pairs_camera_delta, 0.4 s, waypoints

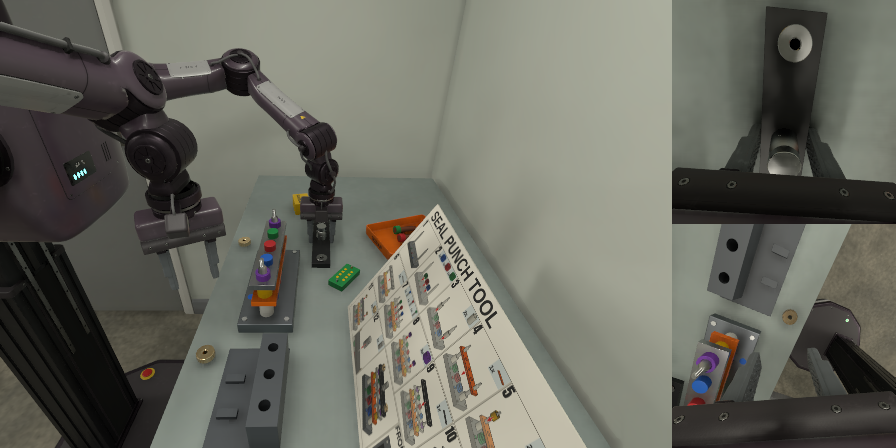R -227 82 538, -3 85 53, -87 23 -43, 51. L -41 39 947, -3 85 53, 100 1 4, 48. Base. Camera 1401, 3 -85 -53

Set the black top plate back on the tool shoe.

R: position x=-8 y=+10 z=-12 rotation rx=+1.3 ry=-28.0 rz=-17.5 | L: position x=+0 y=+0 z=+0 rotation rx=+0.5 ry=+0.0 rz=+0.0 grip=-10 | base forward=+0 left=+0 turn_left=+0.0
